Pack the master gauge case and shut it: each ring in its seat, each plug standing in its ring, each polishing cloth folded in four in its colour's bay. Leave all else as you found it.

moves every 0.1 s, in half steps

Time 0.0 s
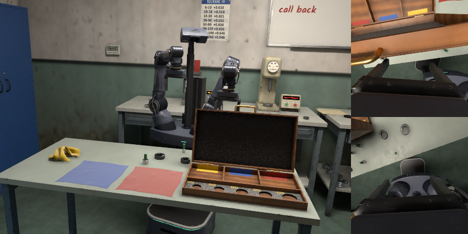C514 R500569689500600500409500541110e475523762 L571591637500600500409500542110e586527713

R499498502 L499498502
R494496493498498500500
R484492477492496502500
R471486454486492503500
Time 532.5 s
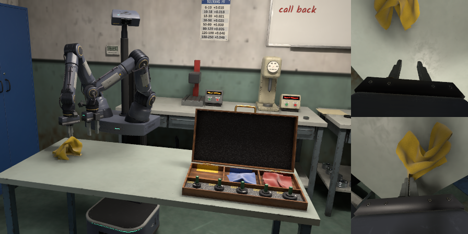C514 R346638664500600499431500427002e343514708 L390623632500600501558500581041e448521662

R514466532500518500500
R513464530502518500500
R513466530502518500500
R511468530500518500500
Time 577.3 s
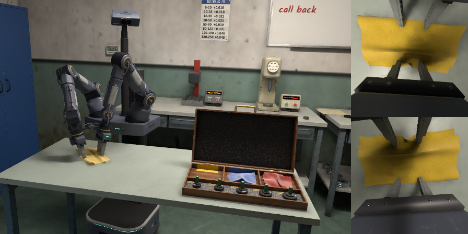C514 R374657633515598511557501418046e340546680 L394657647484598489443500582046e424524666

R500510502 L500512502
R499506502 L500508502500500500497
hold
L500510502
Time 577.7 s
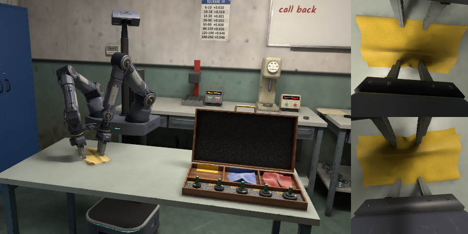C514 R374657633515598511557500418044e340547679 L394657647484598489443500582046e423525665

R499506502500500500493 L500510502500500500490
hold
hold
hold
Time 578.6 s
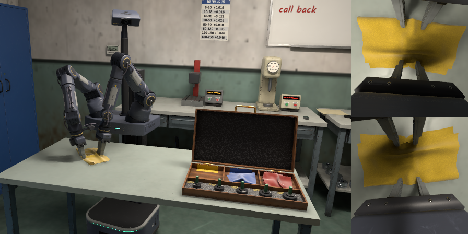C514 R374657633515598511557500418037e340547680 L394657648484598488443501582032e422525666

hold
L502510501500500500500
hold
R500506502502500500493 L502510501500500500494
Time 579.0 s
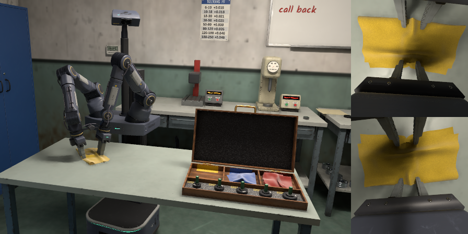C514 R373657633515598511557500418027e340547680 L394657648484598489443500582032e423525666

hold
hold
hold
hold
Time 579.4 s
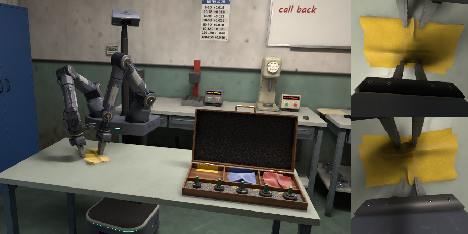C514 R373657633516598511557500418026e340547679 L394657647483598488443500582027e423525666

hold
R501506504500500500495 L502510501500500498493
hold
hold
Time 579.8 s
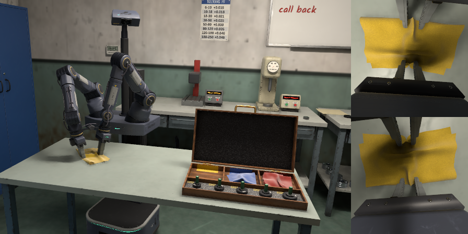C514 R373657633516598511557500418026e339547679 L394657647484598488443501582021e422525666

hold
hold
hold
R500506502500500500494 L502510501500500500494
hold
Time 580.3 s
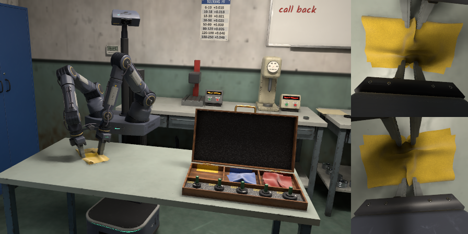C514 R374657633516598511557500418015e340547679 L394657647484598488443500582021e423525666

hold
hold
hold
hold
R499506504500500500495 L502510501502500500494
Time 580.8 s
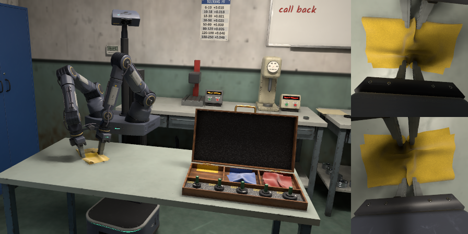C514 R374657633516598511557500418015e340547679 L394657647484598488443500582016e423525666

hold
R499506504500502500495
R499506504500502500504
hold
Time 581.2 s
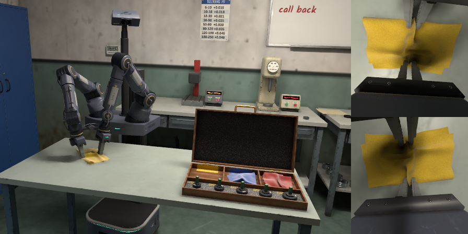C514 R373657633516598510557500418010e339547680 L394657647484598489443500582011e423525665

R500506502502500500514
R500506502502500500497 L503510503500500498496
hold
L503510503500500500500
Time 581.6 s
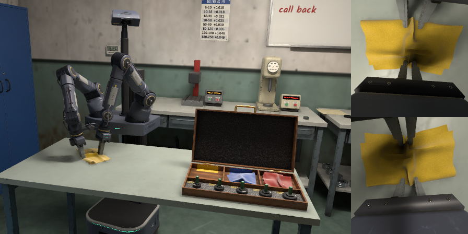C514 R374657633516598511557500418024e339547679 L394657647484598489443500582011e423525666

L503510503500500500504
hold
hold
hold
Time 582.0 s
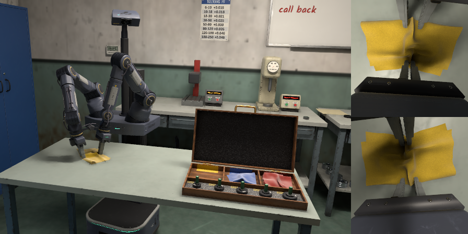C514 R374657633516598511557500418024e339547679 L394657647484598488443500583005e423525666

hold
hold
hold
hold
hold
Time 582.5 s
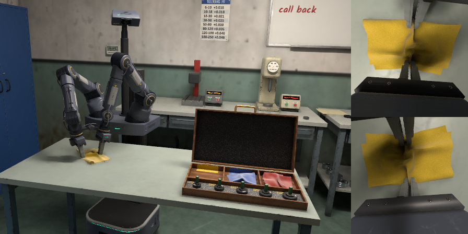C514 R374657632516598511557500418006e339547679 L394657647484598488444501583005e422525666

L502510501502500500495
hold
hold
hold
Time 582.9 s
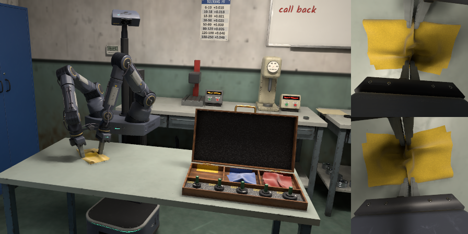C514 R374657632516598511557500418006e339547679 L394657647484598489444500583002e423525665

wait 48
L502508501
hold
R499504504 L502506501
R499502504 L502504501
R499500504 L502502501
R499498504500500502495 L500500502
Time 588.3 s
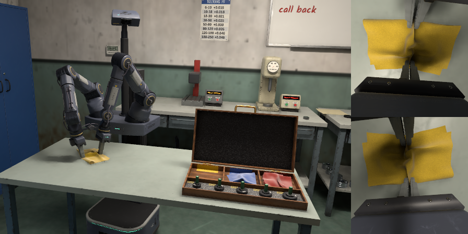C514 R373657633516598511557500418005e339547680 L394657647484598489444500583002e424525665

R501492504 L500494502
R501486504 L500488502
R502478501 L501480504
R502474501 L503476503
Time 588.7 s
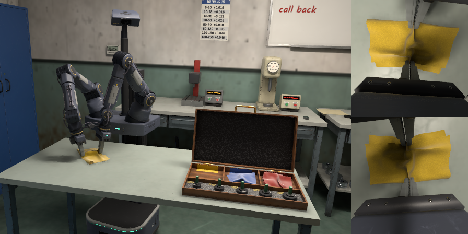C514 R374654633515598511556501417002e340545680 L394655647484598489444500583002e425523666

R502472501 L502472501
R500472502 L502472501
R500472502 L500472502
R500474502 L500474502
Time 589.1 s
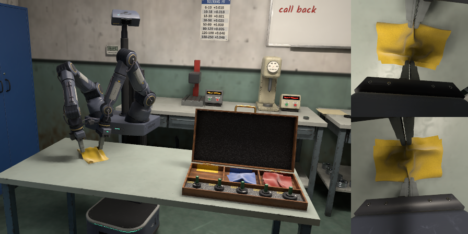C514 R374648633515598511557501417002e339542682 L394649647484598489444500583002e430520668

R500478502 L500478502e521490503
R500484502 L499484502e516494500
L498492500e508498500
Le502500500
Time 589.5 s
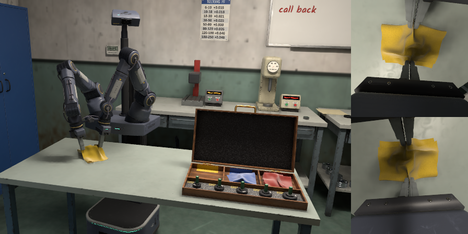C514 R374646633515598511557501418002e339540683 L394646647484598489443500582002e433518669

R498498500 L500498502
hold
hold
hold
R500492502 L500492502
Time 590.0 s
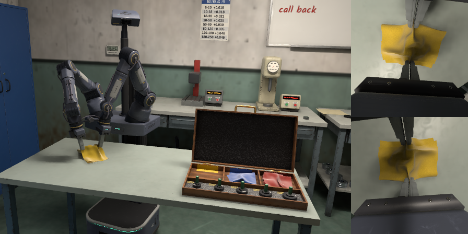C514 R374646633515598511557501418002e339540683 L394646647484598489444500583002e434518670

R500484502 L500482502
R501470504 L499470504
R501464504 L499464504
R500458502 L500460502
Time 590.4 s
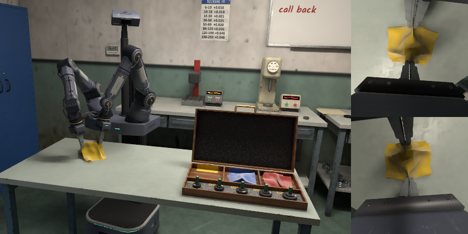C514 R374640633515598511557501418002e339537685 L394640648484598489444500583002e438515672

R500460502 L502460501
R501460504 L502460501
R499460506 L500460502
R499458504 L499458502
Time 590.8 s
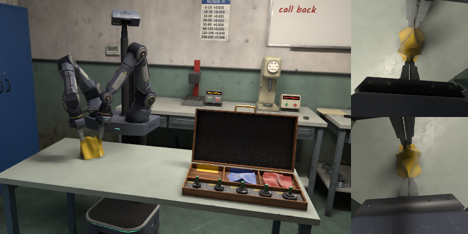C514 R373631633515598511556501417002e338533688 L394632648484598489444500583002e444511676

R498458500 L499458502
R500458498 L500460502
R500460500 L500462502
R500468502 L500468502
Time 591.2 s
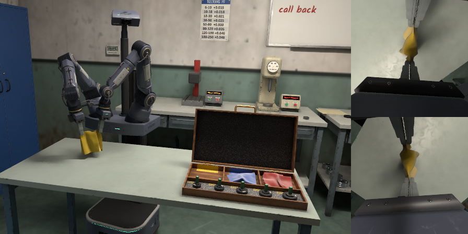C514 R373623633515598511557501418002e338530691 L394623648484598489443500582002e449509680

R499478502 L499476504
R499488502 L499488502
hold
R500498502 L500498502
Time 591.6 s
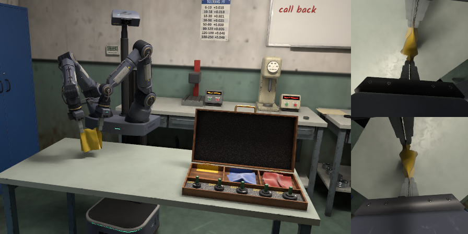C514 R373621633515598511557501418002e338529692 L394621648484598489444500583002e451508682

hold
hold
hold
hold
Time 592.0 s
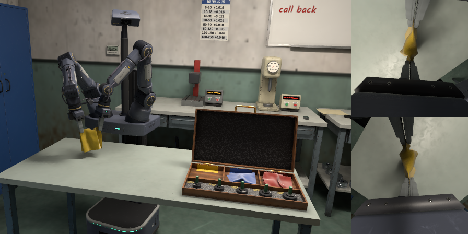C514 R373621633515598511557501418002e338529692 L394621648484598489444500583002e451508682

hold
hold
hold
hold
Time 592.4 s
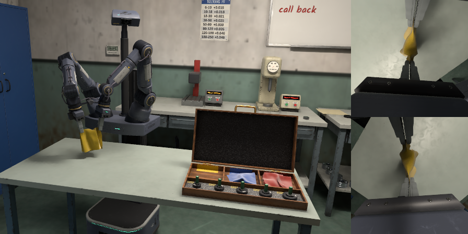C514 R373621633515598511557501418002e338529692 L394621648484598489444500583002e451508682

hold
hold
hold
hold
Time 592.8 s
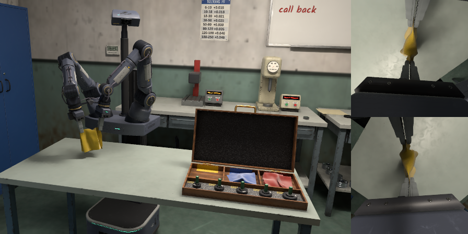C514 R373621633515598511557501418002e338529692 L394621648484598489444500583002e451508682

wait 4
R494488501500506498500 L497490497498506500500
R487478499500514498500 L493478489498514500500
R479464499500522500500 L487464480500522500500
R473458498500528500500 L482456476500530500500
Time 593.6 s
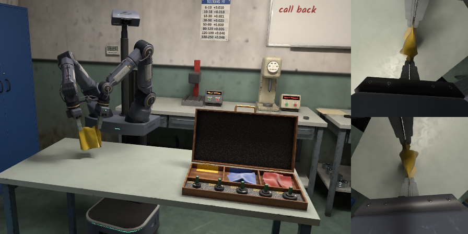C514 R371617632517598510549500413002e337527694 L393617645483598490451500587002e453508681

R469454497500532500500 L481452474500534500500
R469456499500534500500 L481452474500532500500
R471454501500534502500 L479454472500532500500
R473454500500532500500 L479454472500532500500
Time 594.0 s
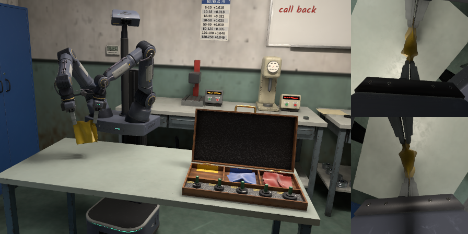C514 R364608632518598506527500404002e335522700 L389608639481598495473500596002e456509679

R473452500500532500500 L479454472500534500500
R471452501500534500500 L477454473500534500500
R473452500500532500500 L475454473500532500500
R474452502500532500500 L475454473500532500500
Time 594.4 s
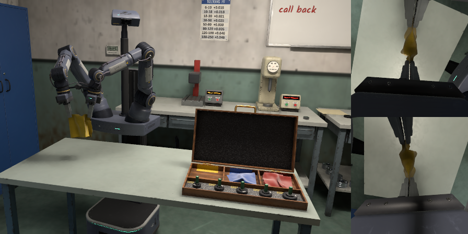C514 R359598631519598501504500400002e334518705 L384598633481598500497500600002e455511675

R476454502500532500500e507482521 L475454473498532500500
R478454501500534500500 L473454471498534500500
R480454503500532502500 L473454471500532500500
R482454502500532502500 L473456471500532500500
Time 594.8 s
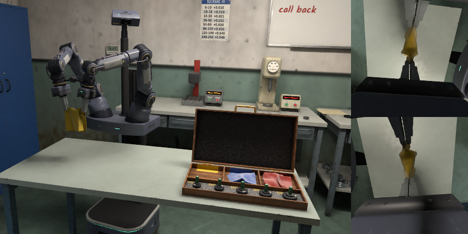C514 R354589631519598496480500402002e335515710 L379589626481598504520500598002e451515670

R484462502500526500500 L477462479500526500500
R488474501500518500500 L483472488498518500500
R492486500500510500500 L490484494498510500500
hold
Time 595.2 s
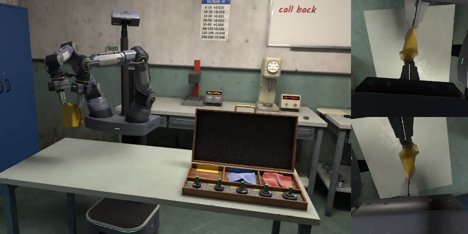C514 R351583631518598494466500406002e335513712 L375583623482598506534501594002e447517667

hold
hold
hold
hold
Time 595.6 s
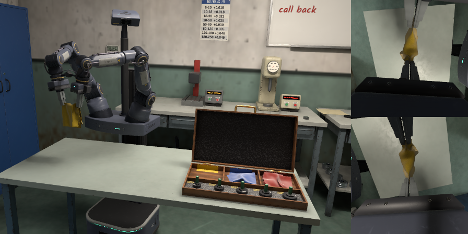C514 R351583631518598494466501406002e335513712 L375583623482598506534501594002e447517667

R503498503
hold
hold
hold
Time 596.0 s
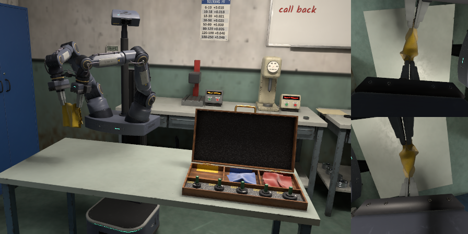C514 R351583631518598494466501406002e335513712 L375583623482598506534501594002e447517667

hold
hold
hold
B500504501
B500511502
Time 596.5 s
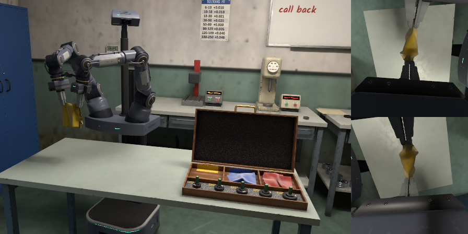C514 R352583631518598494466501406002e335513712 L376583622482598506534501594002e448517667

L504498501 B500519503
B500526504
B499533505
B499540506
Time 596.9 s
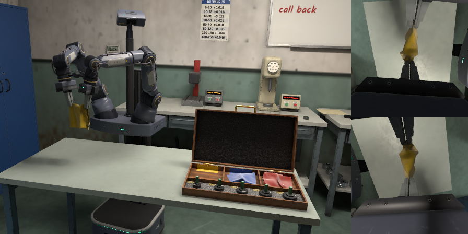C514 R364583626518598494468501405002e346513708 L389583618482598506533501594002e458517664

B499546507
B500553508
B499558509
B499564509
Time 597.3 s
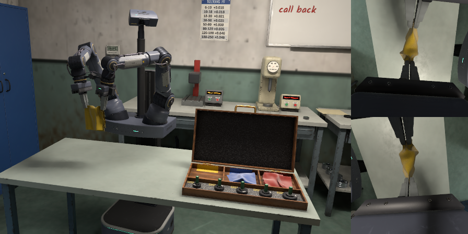C514 R389583618518598495470501405002e366513700 L413583610482598505531501595002e480517658

B499566510
B499570511
B498574512
B498575511
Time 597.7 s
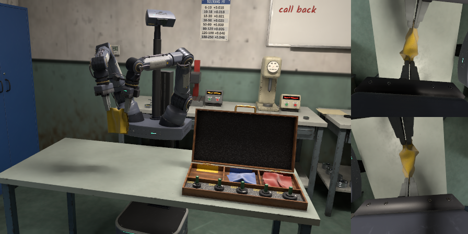C514 R421583608518598495473501404002e395513689 L445583601481598505528501596002e510517652

B499576511
B499575512
B499574512
B498574511
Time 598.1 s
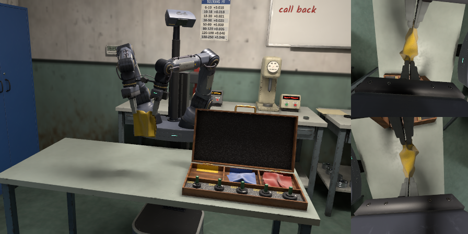C514 R455583598518598496476501403002e427513679 L480583592481598504524501597002e543517645

B499571511
B499569511
B499566510
B499560509
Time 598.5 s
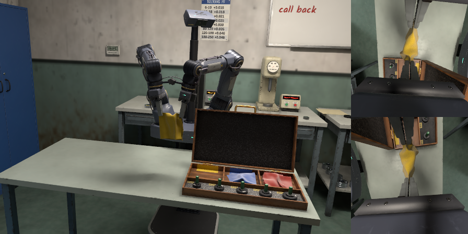C514 R487583590518598497479501402002e457513670 L512583585481598504522501598002e574517640

B499555509
B499552508
B499544506
B499538506
